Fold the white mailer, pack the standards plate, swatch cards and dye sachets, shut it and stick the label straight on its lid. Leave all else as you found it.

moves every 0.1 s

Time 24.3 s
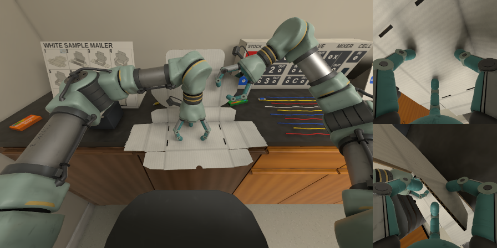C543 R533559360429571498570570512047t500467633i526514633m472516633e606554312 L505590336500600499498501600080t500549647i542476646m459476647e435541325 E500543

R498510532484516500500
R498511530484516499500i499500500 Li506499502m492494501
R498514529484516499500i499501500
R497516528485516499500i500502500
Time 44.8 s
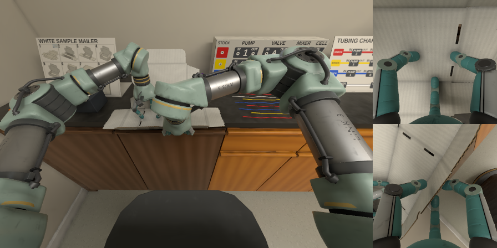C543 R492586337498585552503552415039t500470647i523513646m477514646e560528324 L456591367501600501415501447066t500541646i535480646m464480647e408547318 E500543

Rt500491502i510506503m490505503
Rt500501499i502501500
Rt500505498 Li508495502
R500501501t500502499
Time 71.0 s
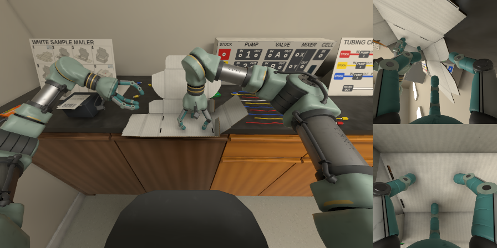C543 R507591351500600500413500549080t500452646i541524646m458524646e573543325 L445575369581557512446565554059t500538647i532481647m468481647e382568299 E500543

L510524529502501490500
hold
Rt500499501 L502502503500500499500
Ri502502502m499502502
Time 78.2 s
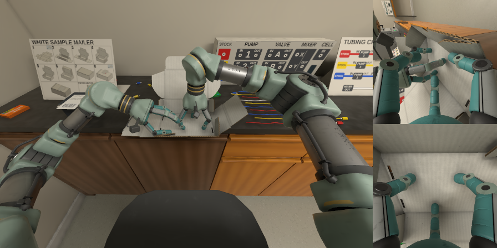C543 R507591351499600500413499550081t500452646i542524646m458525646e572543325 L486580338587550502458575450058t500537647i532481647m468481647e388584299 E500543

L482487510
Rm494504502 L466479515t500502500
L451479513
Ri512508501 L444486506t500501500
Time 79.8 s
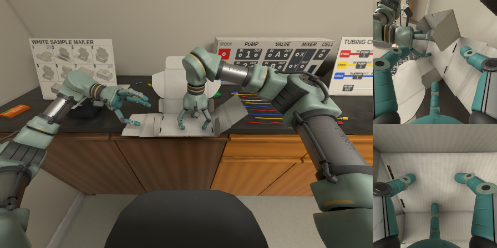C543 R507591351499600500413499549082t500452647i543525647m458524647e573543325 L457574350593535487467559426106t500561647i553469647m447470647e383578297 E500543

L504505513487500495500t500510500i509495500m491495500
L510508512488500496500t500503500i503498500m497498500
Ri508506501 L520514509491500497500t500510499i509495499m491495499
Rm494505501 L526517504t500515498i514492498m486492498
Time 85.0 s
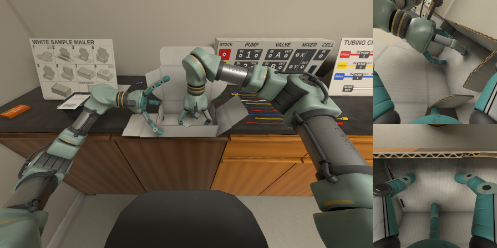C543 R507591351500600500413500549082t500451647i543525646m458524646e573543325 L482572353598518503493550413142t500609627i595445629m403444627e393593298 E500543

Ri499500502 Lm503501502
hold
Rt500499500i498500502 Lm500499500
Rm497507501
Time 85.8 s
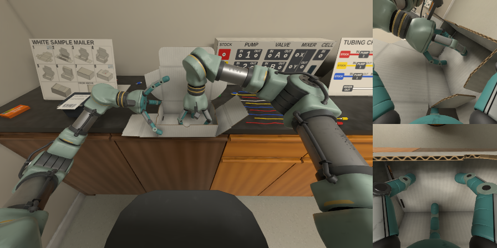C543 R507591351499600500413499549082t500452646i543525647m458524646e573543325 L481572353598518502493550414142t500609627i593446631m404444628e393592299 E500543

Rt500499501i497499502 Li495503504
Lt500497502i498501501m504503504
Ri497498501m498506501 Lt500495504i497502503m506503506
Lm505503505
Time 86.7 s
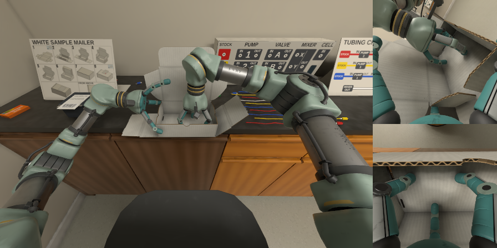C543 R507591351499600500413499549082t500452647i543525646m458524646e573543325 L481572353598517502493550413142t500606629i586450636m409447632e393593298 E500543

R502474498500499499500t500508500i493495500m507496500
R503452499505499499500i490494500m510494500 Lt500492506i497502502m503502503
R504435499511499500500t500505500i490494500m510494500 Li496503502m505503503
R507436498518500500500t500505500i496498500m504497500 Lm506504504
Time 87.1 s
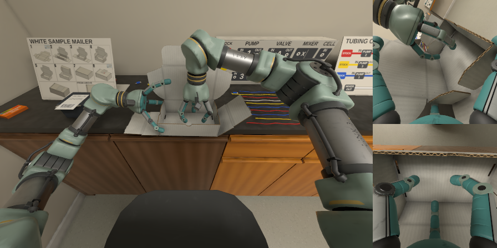C543 R507579350500600505413498549063t500460647i534520647m466520647e572533322 L481572352599517502493549413142t500601633i583452637m410447633e392593296 E500543

R509442499521500500500t500505500i496497500m504497500 Lm506504504
R508453505523500500500t500505500i496498500m504498500 Lm503503502
R506463511523500500500t500503499i496498499m504498499 Lt500499501i501499499m501502501
R504475517523500500500t500513497i484491495m516491495 Li502498498m500501500
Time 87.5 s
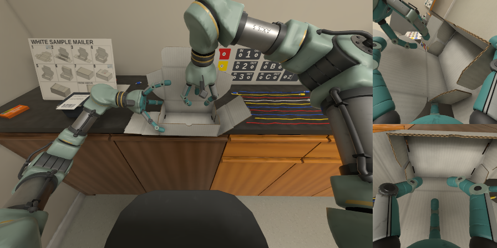C543 R510562352500596528413487547053t500465647i530517647m470517647e576521318 L481571352599517502494549413142t500599634i581453638m413450634e392593297 E500543

R503483522523500501500t500504499i495497499m505497499 Lt500500501i503498498
R502493529523500500500t500512497i485492495m515492495
R501500536522500500500t500495502i507504503m493504503 Lt501500500i502499499
R501508540519500500500
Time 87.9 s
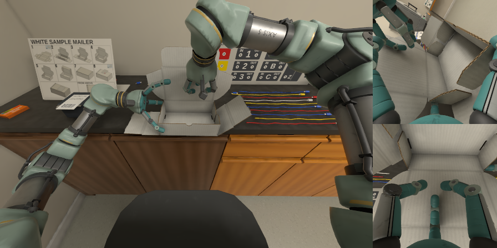C543 R510557364500583556413473540028t500475644i518511644m483510643e578521317 L481572352599517502493549413142t500601634i584451636m412449634e392593297 E500543

R501514540517500501500m489506503
R501520538513500501500m492504502 Lm500501500
R501523532509500500500i502501500m494503501 Lt500499500
R504511513502500500500m495503501
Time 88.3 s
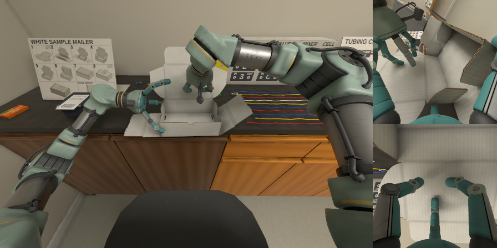C543 R510562378499572569413465535048t500468647i527516647m472516647e579529320 L481572352599517503494549413142t500603632i585451636m411448633e392593297 E500543

R509493490497500500500m496502501 Li501500499
R515475467491500500500
R520467455487500500500m497499501 Lm501502501
R525468447483500500500m498499500
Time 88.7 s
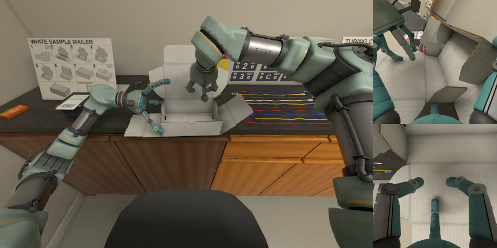C543 R514558371499577564413468537051t500468647i528516647m469518647e582525317 L481572352599517502494549413142t500603632i586451635m412449634e392593297 E500543

R530473446480499500500t500499500m500499500
R536482454479495501500m502499499
R540489466479489503500t500499500i501501500
R543496481482484506500t500499500
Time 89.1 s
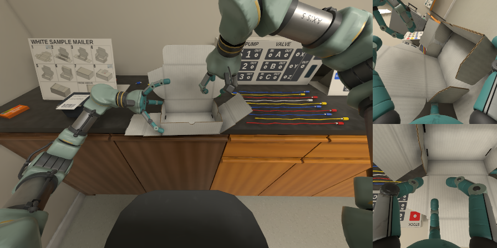C543 R525551355496590544411477539050t500467647i528516647m470517647e593519311 L481572352599517502493549413142t500602632i586451635m412449634e393593297 E500543

R543500492484480507500t500498500i502501500m500501500
R542503499486478508500
R540503501486477508500t500498500i502501500m499501500
R539504501486478508500
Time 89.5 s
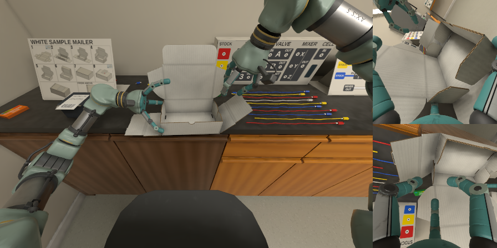C543 R539552353479595523406474520053t500465647i530517647m470517647e607526305 L481572352599517502493549413142t500602632i586451635m412449634e392593297 E500543

R539505502487478509500
R538509502489481512500
R536514502492484516500
R531520500495490519500
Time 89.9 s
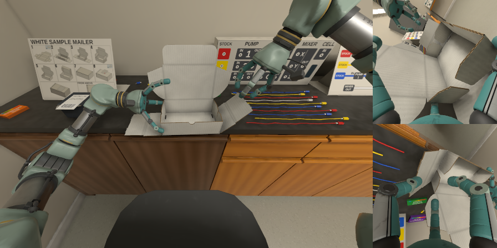C543 R552556353462593502407462502055t500464647i531518647m470518647e614531301 L481572352599517502493549413142t500602632i586451635m412449634e392593297 E500543

R527523499498495521500
R523524498500499522500
R521523499500500522500
R514516499500501516500
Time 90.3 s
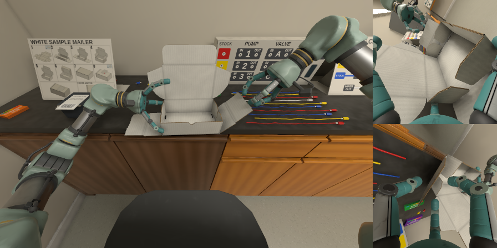C543 R560564353439579498421439499055t500464647i531518647m470518647e624545294 L481572352598517502493549413142t500602632i586451635m412449634e392593297 E500543

hold
hold
hold
hold
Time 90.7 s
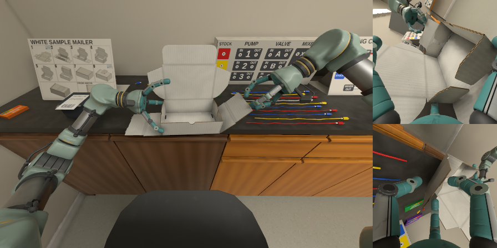C543 R562566353434575499425434500055t500464647i531518647m470518647e626548293 L481572352598517502493549413142t500602632i586451635m412449634e392593297 E500543

hold
hold
R499499498
R499499497
hold
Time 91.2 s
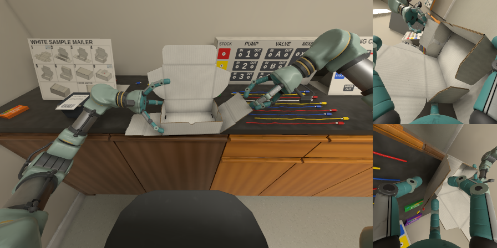C543 R562566353434575499425434500055t500464647i531518647m470518647e626548292 L481572352599517502493549413142t500602632i586451635m412449634e392593297 E500543

hold
hold
R510506506500497505500 L499500498501500500500
R518514512500495510500 L499501498
R517525514500495513500 L499502498502500501500
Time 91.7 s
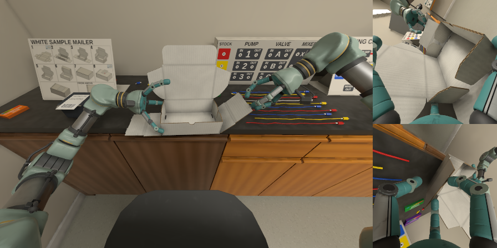C543 R565567355430572497428430498055t500464647i531518647m470518647e626550293 L481572352599517502493550414142t500602632i586451635m412449634e392593297 E500543

R506529510500497512500 L500502499502500501500
R490529504500498512500
R479525499500499512500
R470516496499500513500 L499499498
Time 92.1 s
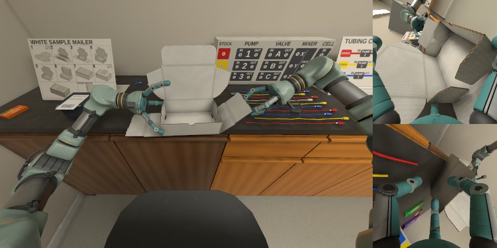C543 R563577357420560494440420496055t500464647i531518647m470518647e625559293 L481573352598518503493551415142t500602632i586451635m412449634e391593297 E500543

R467505496499501515500
R467493496499500517500
R469486497499500518500
R470483497499500518500
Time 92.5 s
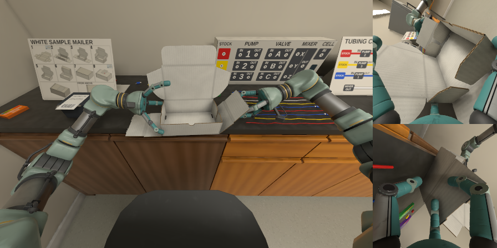C543 R552577356410544493457410497055t500464647i531518647m470517647e624567293 L481573352598518503493552415142t500602632i586451635m412449634e392593297 E500543

R469484497499500518500
R470487497499500516500
R473490496499500514500m499501500
R481494497500500509500
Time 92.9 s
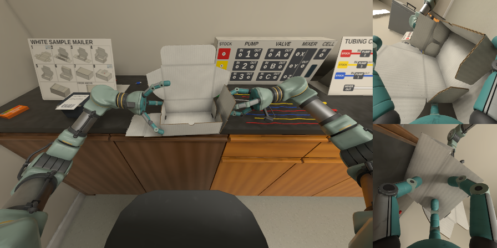C543 R541572356403525493475403499055t500464647i531518647m470517646e622573294 L481573352598518503493552415142t500602632i586451635m412449634e392593296 E500543

R490497497500500505500
hold
hold
R500498499
hold
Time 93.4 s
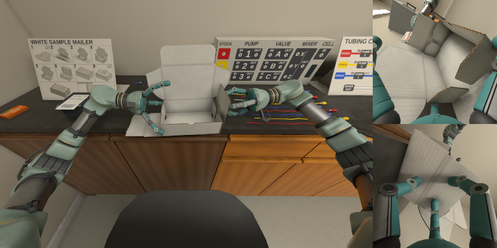C543 R539571355402521493479402499055t500464647i531518647m469518646e621575294 L481573352598518503493552415142t500602632i586451635m412449634e392593296 E500543

hold
L499498498
L499498497
Rm500501501
hold
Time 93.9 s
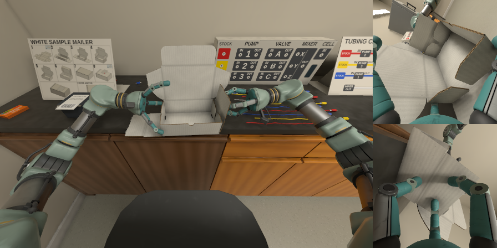C543 R539571355402521493479402499055t500464647i531518647m469518646e621575294 L481573352598518503493551415142t500602632i586451635m412449633e391593296 E500543

hold
R493499498500500503500m500501500
R486499498500500506500
R482500497500501507500
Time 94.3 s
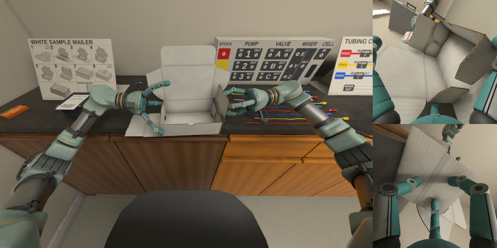C543 R538571355402519493481402499055t500464647i531518647m469518647e620577295 L481573352598518503493551415142t500602632i586451635m412449633e391593296 E500543

R484500496500501505500
R488499494500502502500
R491499493500502500500
R493499492500503498500
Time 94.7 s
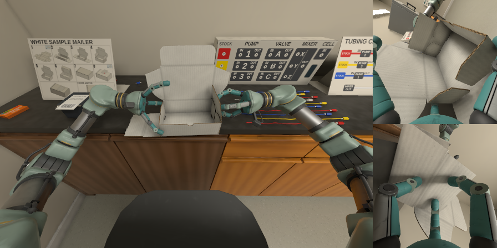C543 R533571354401514494487401499055t500464647i531518647m469518647e620579294 L481573352598518503493551415142t500602632i586451635m412449633e391593296 E500543

R493499492
Rm499500500
R496500496
hold
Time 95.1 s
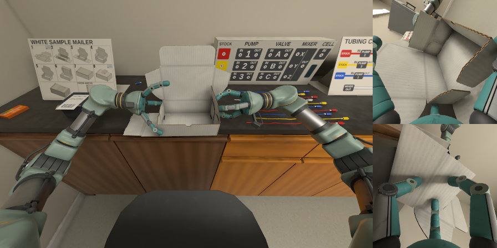C543 R532571352401515497485401500056t500464647i531518647m469518646e621579293 L480573352598518503493551415142t500603631i586451635m411449633e391593296 E500543

R497499498500500500500t500501500m499500500
R498499498
hold
R498500498500500499500 Lt500496503i499500501m501502501
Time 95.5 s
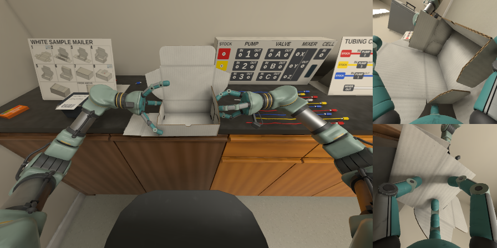C543 R532571352401515497485401500056t500464647i531518647m469518646e621579292 L480573352598519503493551414142t500603631i586451635m411449633e391593296 E500543

R498502499500500497500 Lt500493505i494503504m505503504
R498505500500500494500 Lt500490507i489506507m509506506
R497507500500500491500 Lt500489507i488507507m511507507
R496508500500500489500m499499501 Li491505505
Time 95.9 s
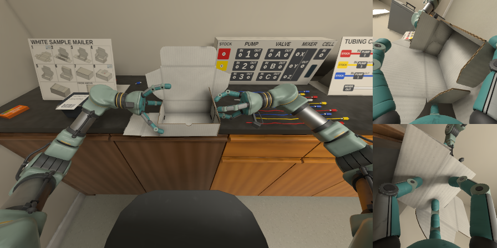C543 R532573353402521497479402500056t500465647i531519647m469519646e622577293 L480573352598519503493551415142t500599635i577456641m414450635e391593296 E500543

R495507499500500487500i500498500 Lt501493504i497502501m507506505
R494505499500500484500m499497501 Lt501496503i503498499m503504503
R493504499500500481500t500499499i500497499 Lt501498502i506497497m501502502
R492503499500500480500t500499500i500496500m500495500 Lt501499501i507496497m500502501
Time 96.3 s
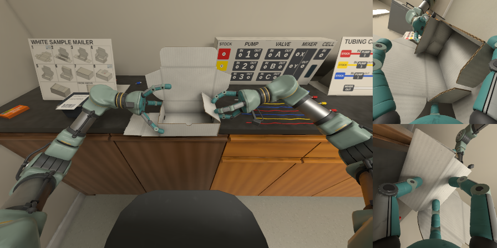C543 R530575353408540497460408499057t500465646i531520646m469521647e621571296 L480573352598518503493551415142t500599635i577456641m414451635e391593296 E500543

R493504499500500480500m500494500 Lt501499501i506497497m500501501
R493505499500500481500i500496500 Lt501499500i504497497m500501500
R495507498500500483500m500495499 Lt501499500i503498497
R496508498500500486500 Lm501501501
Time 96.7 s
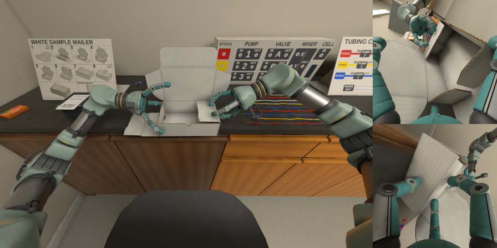C543 R528577353419558498442419499055t500464647i531517646m468517647e619563300 L481573352598518503493552415142t500599635i582452638m413451634e391593296 E500543

R498507498500500491500 Lt500500501i502499499
hold
Ri500499500 Lm502501501
Rm501498500 Lt500499500
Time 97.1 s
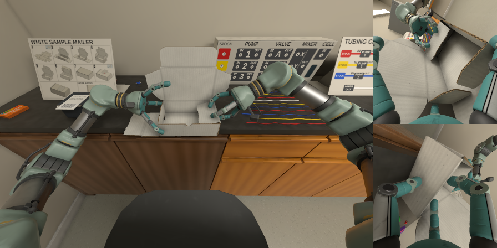C543 R528579352422562498438422498055t500464647i531517646m468517647e618561301 L481573352598518503493551415142t500601634i584452637m413450634e391593296 E500543

hold
R500501499500500498500m501499500
R498500499500500492500
R496500499500500486500i500499500
R494500499500500481500 Li501500499
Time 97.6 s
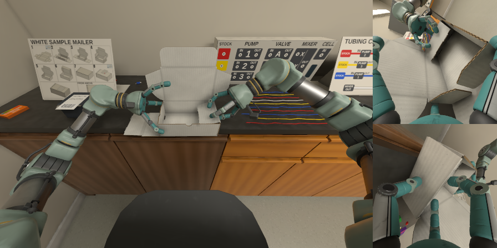C543 R527579352428570498430428498055t500464647i531518646m469517647e616558303 L481573352598518503493551415142t500600634i584452637m413450635e391593296 E500543

R494500500500501479500
R494501500500501479500m501498500
R494501500500500479500
R495502499500500479500
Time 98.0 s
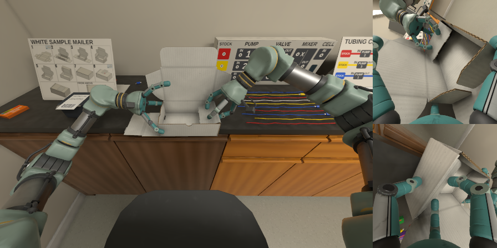C543 R525580353447585498415447498055t500464647i531518646m470518647e610548308 L481573352598518503493551415142t500600634i585452636m413450635e391593296 E500543

R495502499501500479500m500498500
R496504499501500479500i500499501
R496505499500500479500
R498508499500500478500m500499500
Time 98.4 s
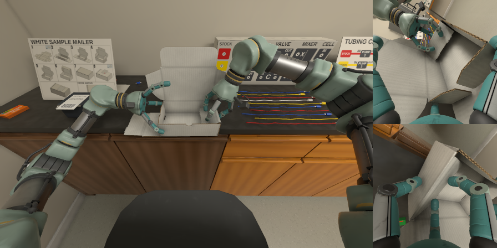C543 R524581353470595499405470498055t500464647i531518647m470517647e601539313 L481573352598518503493551415142t500600634i585452636m414450635e392593296 E500543

R501509499500501479500t500504500i496497500m504497500
R505508499501501480500t500505500i494496499
R507505499501500484500t500505500m504498500
R506502499500500489500t500505498i493495497m506496498 Lt500499501
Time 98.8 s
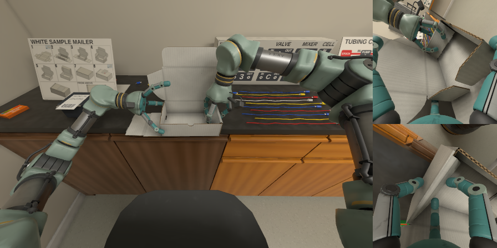C543 R526584353492600500400492498047t500468647i527516647m473516647e593531315 L481573352598518503493551415142t500600634i585452636m414451635e392593296 E500543

R504501499t500517494i479487490m521488491 Li502499499m500499500
Rt500527487i467480480m532481480 Lt500501499i502498498m499499499
Rt500527487i470482480m530482480 Lt500501499
Rt500521491i483488490m516488490 Li501499499
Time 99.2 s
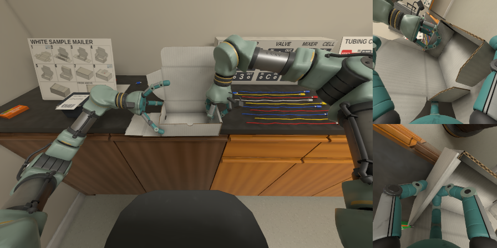C543 R527585353495600499400495498013t500476644i506508637m494508637e591530316 L481573352598518503493551415142t500600634i586450635m414450635e391593296 E500543

Rt500515495i496493499m503494500
Ri497493499 Lm499499500
Rt500524488i487488490m513488491
Rt500527485i483486485m516486486 Lm499500500
Rt500531483i480484483m520484484
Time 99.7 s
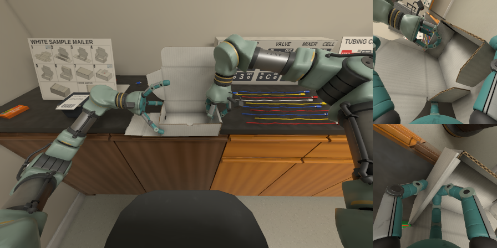C543 R527585353494600499400494498012t500477646i506508639m494508639e591530316 L481573352598518503493551415142t500601634i587450634m412449634e391593296 E500543

hold
Ri480483483
Rm520483483 Lm501500500
hold
R501500499
R503499499500500502500 Lm501501500
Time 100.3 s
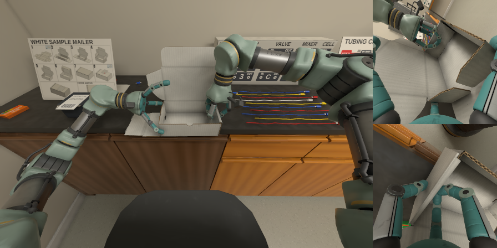C543 R527584353494600499400494498012t500478646i505508640m495508640e591530316 L481573352598518503493551415142t500601634i587450634m413449634e392593296 E500543

R506498499501500505500 Lm500501500
R506498499
hold
R501501498500500496500i479482481m520483482 Lm499499500
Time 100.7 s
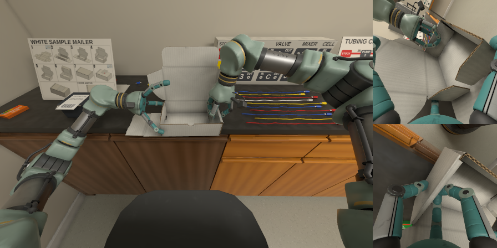C543 R528584353489599500401489498012t500478645i505509641m495509640e594531314 L481573352598518503493551415142t500601634i587450634m414451635e391593296 E500543

R499504499500500491500
R498506499500500488500
R498509499500500487500
R498511499500500486500m519483482
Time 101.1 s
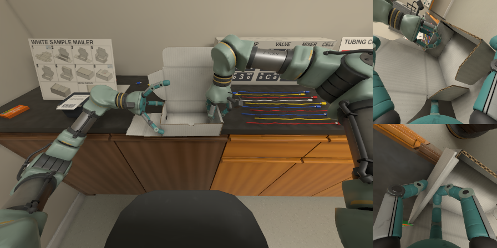C543 R528585353501600501400501498012t500477646i505508640m495508639e590528316 L481573352598518503493552415142t500601634i587450634m413450635e392593297 E500543

R499513499499500487500i480483482
R500513499499500490500m519484483
Rm519484484
L501499500
